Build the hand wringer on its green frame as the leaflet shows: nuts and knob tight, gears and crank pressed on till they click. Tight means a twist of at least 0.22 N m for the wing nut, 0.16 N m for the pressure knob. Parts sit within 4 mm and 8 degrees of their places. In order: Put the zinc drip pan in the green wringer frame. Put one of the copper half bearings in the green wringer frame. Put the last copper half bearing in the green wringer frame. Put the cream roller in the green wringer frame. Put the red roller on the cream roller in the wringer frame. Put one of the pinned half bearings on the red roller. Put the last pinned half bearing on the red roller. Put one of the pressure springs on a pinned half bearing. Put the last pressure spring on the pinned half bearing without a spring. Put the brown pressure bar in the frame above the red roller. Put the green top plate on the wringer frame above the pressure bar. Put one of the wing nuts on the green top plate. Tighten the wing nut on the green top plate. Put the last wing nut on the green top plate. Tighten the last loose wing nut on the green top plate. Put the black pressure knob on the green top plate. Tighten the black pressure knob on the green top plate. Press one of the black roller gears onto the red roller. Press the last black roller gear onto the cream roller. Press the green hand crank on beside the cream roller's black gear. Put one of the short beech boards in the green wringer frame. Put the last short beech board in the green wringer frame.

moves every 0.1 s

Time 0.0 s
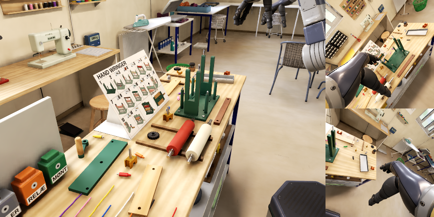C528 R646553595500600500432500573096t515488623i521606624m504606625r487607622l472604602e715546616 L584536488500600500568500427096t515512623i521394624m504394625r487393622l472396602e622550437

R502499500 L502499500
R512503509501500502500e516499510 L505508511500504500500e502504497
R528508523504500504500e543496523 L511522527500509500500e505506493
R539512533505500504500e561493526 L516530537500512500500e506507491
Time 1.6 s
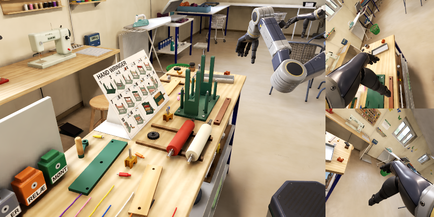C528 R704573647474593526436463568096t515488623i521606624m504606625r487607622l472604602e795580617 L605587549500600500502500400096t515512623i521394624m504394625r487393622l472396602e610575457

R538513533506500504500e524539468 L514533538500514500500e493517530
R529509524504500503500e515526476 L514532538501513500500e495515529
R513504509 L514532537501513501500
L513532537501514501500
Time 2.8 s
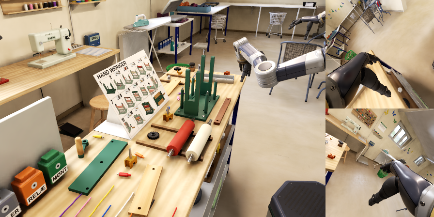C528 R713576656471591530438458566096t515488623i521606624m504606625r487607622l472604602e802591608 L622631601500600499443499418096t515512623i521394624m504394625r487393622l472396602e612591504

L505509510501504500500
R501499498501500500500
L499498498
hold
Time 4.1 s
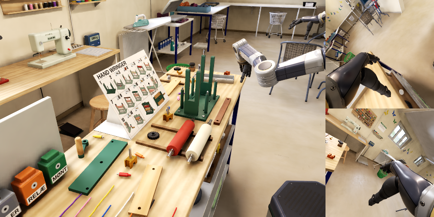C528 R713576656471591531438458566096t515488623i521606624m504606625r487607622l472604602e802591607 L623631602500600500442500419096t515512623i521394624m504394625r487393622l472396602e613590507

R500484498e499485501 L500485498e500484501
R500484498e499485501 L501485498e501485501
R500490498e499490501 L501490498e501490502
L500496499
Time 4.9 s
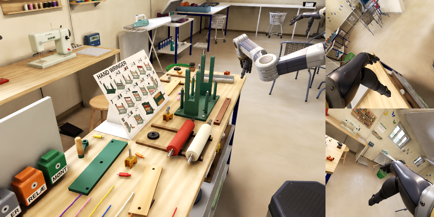C528 R713570656471591531438458566096t515488623i521606624m504606625r487607622l472604602e802585607 L623625602500600500442500419096t515512623i521394624m504394625r487393622l472396602e613584507

B502498502
B506492507
B513484515
B521476522
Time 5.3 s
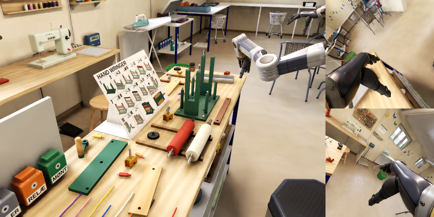C528 R709569660470590530436457563096t515488623i521606624m504606625r487607622l472604602e800585614 L620625604500600501444500417096t515512623i521394624m504394625r487393622l472396602e614584509

B528468529
B533462535
B537457539
B540454542
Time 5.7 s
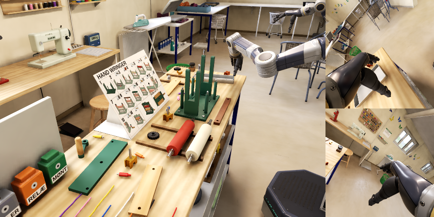C528 R693570681467591526429458556096t515488623i521606624m504606625r487607622l472604602e790585642 L612625615500600500454500411096t515512623i521394624m504394625r487393622l472396602e616584518

B542453545
B542452545
B542452544
B540454543
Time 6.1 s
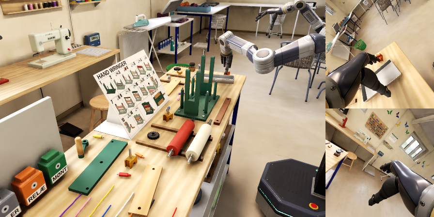C528 R671570703464591521422458546096t515488623i521606624m504606625r487607622l472604602e773585677 L599625626500600500467500406096t515512623i521394624m504394625r487393622l472396602e617584531

R501498498 B537458539
B532463534
B527470529
B520477522
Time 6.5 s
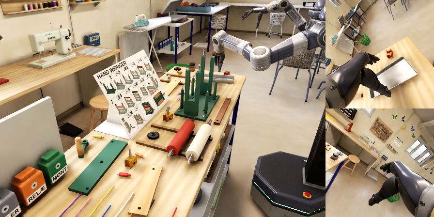C528 R653570717462591518417458538096t515488623i521606624m504606625r487607622l472604602e756585703 L589626633500600500476500403096t515512623i521394624m504394625r487393622l472396602e617584540

B513484515
B506492507
hold
hold
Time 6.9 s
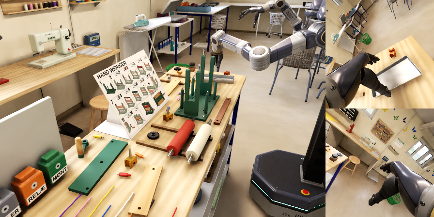C528 R650570719461591517417458536096t515488623i521606624m504606625r487607622l472604602e751585709 L588625634500600500478500402096t515512623i521394624m504394625r487393622l472396602e617584542

hold
hold
hold
hold
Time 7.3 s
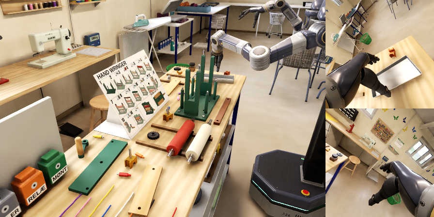C528 R650570719461591517417458536096t515488623i521606624m504606625r487607622l472604602e751585709 L588625634500600500478500402096t515512623i521394624m504394625r487393622l472396602e617584542

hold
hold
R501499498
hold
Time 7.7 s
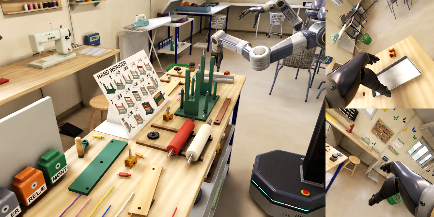C528 R650570719461591517417458536096t515488623i521606624m504606625r487607622l472604602e751585709 L588625634500600500478500402096t515512623i521394624m504394625r487393622l472396602e617584542

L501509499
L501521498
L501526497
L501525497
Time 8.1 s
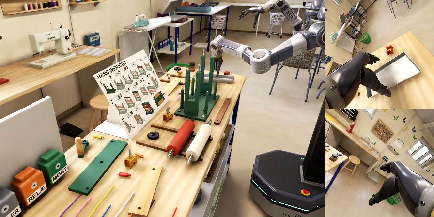C528 R650570719461591517417458536096t515488623i521606624m504606625r487607622l472604602e751585709 L588634633500600500478500402096t515512623i521394624m504394625r487393622l472396602e618588542

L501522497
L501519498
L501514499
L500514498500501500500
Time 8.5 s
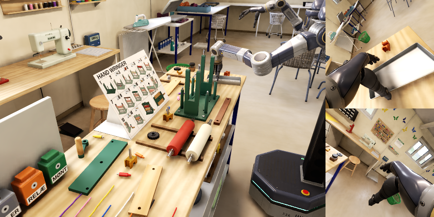C528 R651570719461591517417458536096t515488623i521606624m504606625r487607622l472604602e751585709 L588642633500600499478499402096t515516622i521394624m504394625r487393622l472396602e620591543

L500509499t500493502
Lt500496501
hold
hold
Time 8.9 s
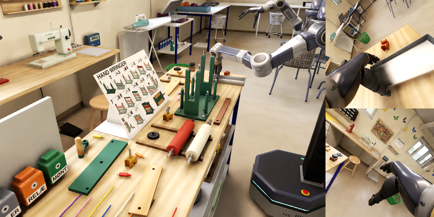C528 R650570719461591517417458536096t515488623i521606624m504606625r487607622l472604602e751585709 L588643633500600500477500403096t515511623i521394624m504394625r487393622l472396602e620593543

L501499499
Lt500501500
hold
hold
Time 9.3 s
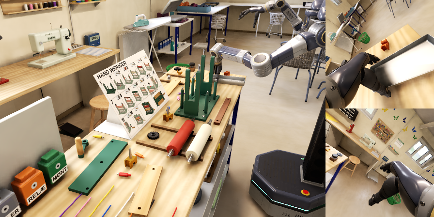C528 R650570719461591517417458536096t515488623i521606624m504606625r487607622l472604602e751585709 L588643633500600500477500403096t515513623i521394624m504394625r487393622l472396602e621593543

L501486499e495491499
L501473499
L503469498
L509470496500501500500
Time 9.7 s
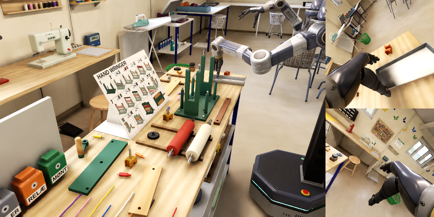C528 R650570719461591517417458536096t515488623i521606624m504606625r487607622l472604602e751585709 L589632633500600500477500403096t515512623i521394624m504394625r487393622l472396602e619589542

L522475490500504500500
L533483485500506500500e502499480
L531490486500506500500
L521494490500504499500
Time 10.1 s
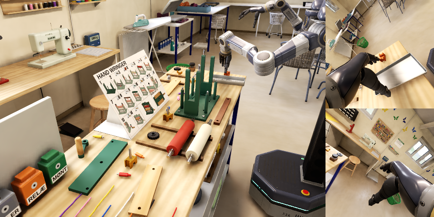C528 R650570718461591517417458536096t515488623i521606624m504606625r487607622l472604602e751585709 L601625627499600500470500405096t515512623i521394624m504394625r487393622l472396602e619588534

L514497494500503499500
L510499496
L506500497
L504501497500501500500
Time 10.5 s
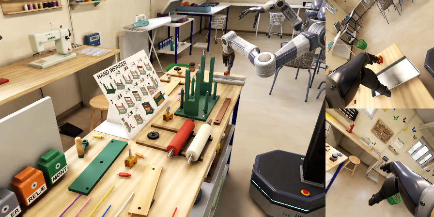C528 R650570719461591517417458536096t515488623i521606624m504606625r487607622l472604602e751585709 L604625626500600500468500405096t515512623i521394624m504394625r487393622l472396602e620589532

L502501498
hold
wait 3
L501499498
hold
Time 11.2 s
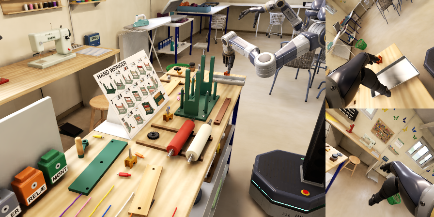C528 R650570719461591517417458536096t515488623i521606624m504606625r487607622l472604602e751585709 L605625626500600500467500406096t515512623i521394624m504394625r487393622l472396602e620589532

hold
hold
L500512500
L499524500
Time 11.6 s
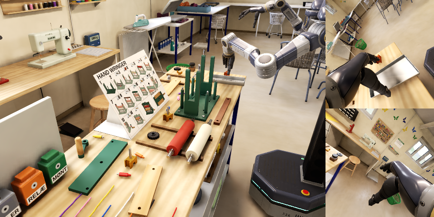C528 R650570719461591517417458536096t515488623i521606624m504606625r487607622l472604602e751585709 L604629626500600500467500406096t515512623i521394624m504394625r487393622l472396602e621590532

L499527500499499500500
L499525500e504507502
L500521499
L500517499
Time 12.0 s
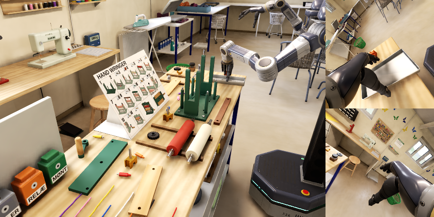C528 R650570719461591517417458536096t515488623i521606624m504606625r487607622l472604602e751585709 L604640626500600499468499405096t515512623i521394624m504394625r487393622l472396602e623594533

L500512499
L501508499
hold
hold
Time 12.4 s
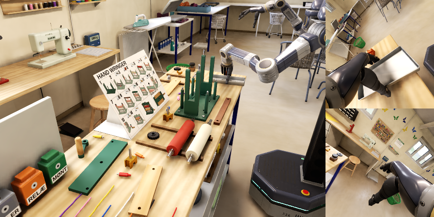C528 R650570719461591517417458536096t515488623i521606624m504606625r487607622l472604602e751585709 L604643626500600499468499405096t515512623i521394624m504394625r487393622l472396602e624596533

hold
Lt500492501i500508501m500508500r500508500l500506503
Lt500489501i500512501m500512500r500512500l500509505
Lt500488501i500513501m500512500r500512500
L501500499t500495500i500504500m500505500r500505500l501506503
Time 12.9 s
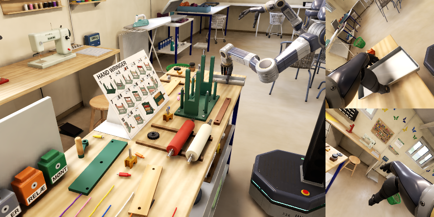C528 R650570719461591517417458536096t515488623i521606624m504606625r487607622l472604602e751585709 L604643626500600499468499405082t515503624i521405625m504405625r488405622l472404607e624596533

Lt500498500i500501500m499500500r500506500
Lt500482501i500508501m500504500r500502500l500504501
Lt501464499i499517501m500509500r500504500
Lt502452494i499524500m501512499r500506500l500503501
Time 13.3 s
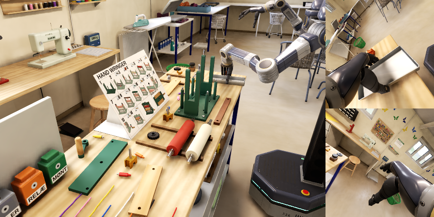C528 R650570719461591517417458536096t515488623i521606624m504606625r487607622l472604602e751585709 L604643626500600500468499405079t516501624i521406626m504406625r487406621l472408608e624597533

Lt502453494l500501501
Lt502453493i500525499m500513499r501507500l500503501
Lt501454493
hold
Lt500455494i500524499m501512499
Lt500457495i500523500l501503501
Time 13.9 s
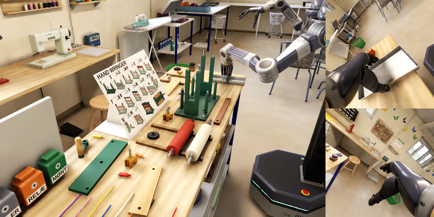C528 R650570719461591517417458536096t515488623i521606624m504606625r487607622l472604602e751585709 L604643626500600499468499405079t516500624i521407625m504406625r487407621l472408608e624596533

L500497499t500458495i500522500m501511499r500506501
L500492499t499459495
L501484499t499459496
L501476499t499460496r501505500l500503501
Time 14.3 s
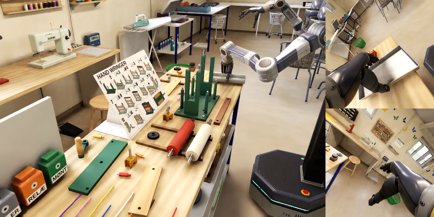C528 R650570719461591517417458536096t515488623i521606624m504606625r487607622l472604602e751585709 L604638626500600499468499405079t516500624i521406625m504406625r487406622l473408608e624595533

L501471499e492487499
L501470499e491485500
L500478498e494489501
L500490499
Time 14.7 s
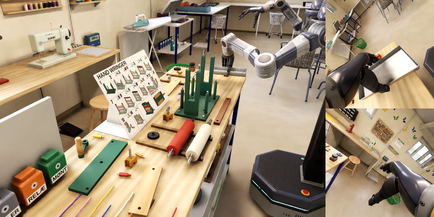C528 R650570719461591517417458536096t515488623i521606624m504606625r487607622l472604602e751585709 L604628626500600499468499405079t516500624i521406625m504406625r488406622l473408608e621590532

hold
L501499499
hold
L501495488500496500500
L502487469500489500500
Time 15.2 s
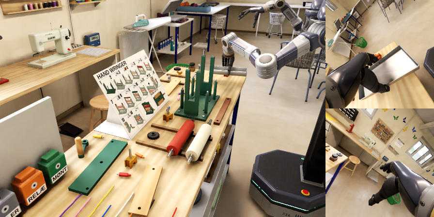C528 R650570719461591517417458536096t515488623i521606624m504606625r487607622l472604602e751585709 L604626623500600499473499404079t516500624i521406625m504406625r488406622l473408608e621590530

L503481455500484500500
L503479451501482500500e519500456
L502480452500482500500t498460496i500521500e521498458
L502481453500483500500e523498463
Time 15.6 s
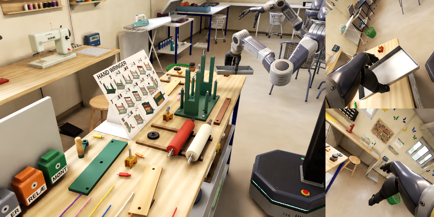C528 R650570718461591517417458536096t515488623i521606624m504606625r487607622l472604602e751585709 L605618601499600500499500400079t516500624i521406625m504406625r488406622l473408608e630591511

L502480454500483499500
L502480454499483499500
L500481454499483500500
L497483455499482500500e526496474
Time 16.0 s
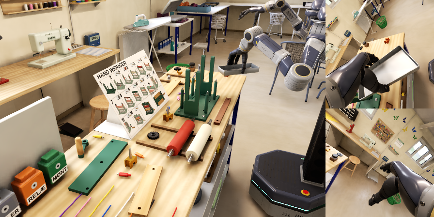C528 R650570718461591517417458536096t515488623i521606624m504606625r487607622l472604602e751585709 L605610581500600500526500404079t516500624i521406625m504406625r488406622l473408608e642591497

L492486458500482500500e524495478
L487489460500483500500e520495484
L482492463499483500500e516496487
L477494465499483500500e511496491
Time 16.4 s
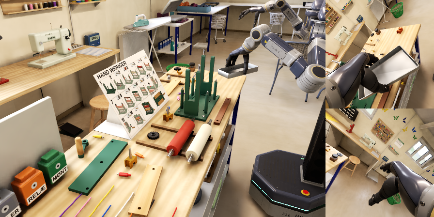C528 R650570718461591517417458536096t515488623i521606624m504606625r487607622l472604602e751585709 L598605564500600499551500414079t516500624i521406625m504406625r488406622l473408608e652589488

L473496466500483500500e507496494
L470498467500483500500e504495495
L469499469499483500500e501496497
L468499469499482501500e499495498
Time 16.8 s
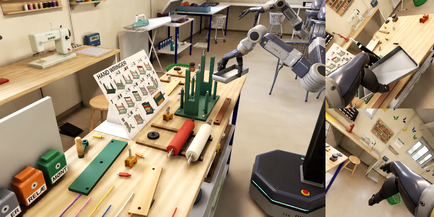C528 R650570718461591517417458536096t515488623i521606624m504606625r487607622l472604602e751585709 L584605549501600499572499431079t515500624i521406625m504406625r488406622l473408608e655588486

L468499469500482501500e498494498
L469499469500483501500m500511500l501502501e496493499
L473499473499485501500
L480499479499488500500l501501500
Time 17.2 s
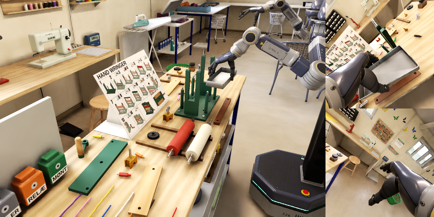C528 R650570718461591517417458536096t515488623i521606624m504606625r487607622l472604602e751585709 L571605537501600499587499451079t515500624i521406625m504406626r488406621l473408608e653585486

L487499486500492500500
L492499492500495501500t499458495i500522500m500512499l500501501
L495500495500497501500
L498502497500498501500
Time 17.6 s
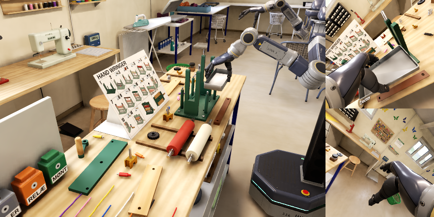C528 R650570718461591517417458536096t515488623i521606624m504606625r487607622l472604602e751585709 L567606533500600499590500457079t515500624i521406625m504406626r488406621l473408608e652585486

L500502498
hold
L501499499499500500500t501458495r500506501l499501500
hold
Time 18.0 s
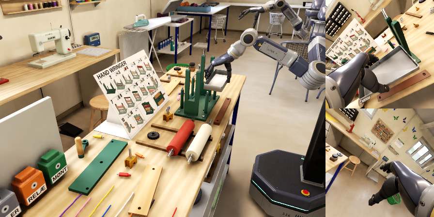C528 R650570718461591517417458536096t515488623i521606624m504606625r487607622l472604602e751585709 L567606533500600498591499458079t515500624i521406625m504406626r488406622l473408608e652585486

L501499500500500500500
hold
hold
L502498501
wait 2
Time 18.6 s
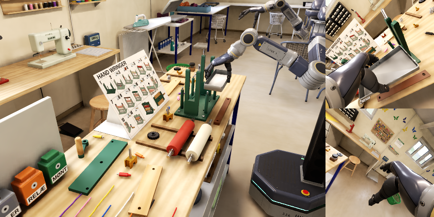C528 R650570718461591517417458536096t515488623i521606624m504606625r487607622l472604602e751585709 L567606533500600499591499458079t515500624i521406625m504406626r488406622l473408608e652585486

Lt502459495r500505500l500500501
hold
L498499501
L484500508
L469502515499499501500e472490513
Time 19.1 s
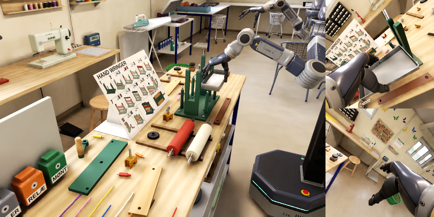C528 R650570718461591517417458536096t515488623i521606624m504606625r487607622l472604602e751585709 L562607535500600499591499458079t515500624i521406625m504406626r488406622l473408608e649584488

L462504518498499501500e468487517
L464506517e470490520
L474517513499499500500
L484530508499499499500
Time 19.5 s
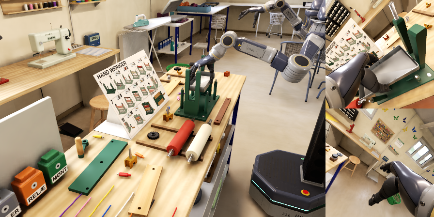C528 R650570718461591517417458536096t515488623i521606624m504606625r487607622l472604602e751585709 L548613542501600496591498459079t515500624i521406625m504406626r488406622l473408608e637581495

L494538504499500498500
L500541501500500498500t502460496m499512499r500506500l500501501
L501542500500500498500e504516506
L501539501500500498500e503513506
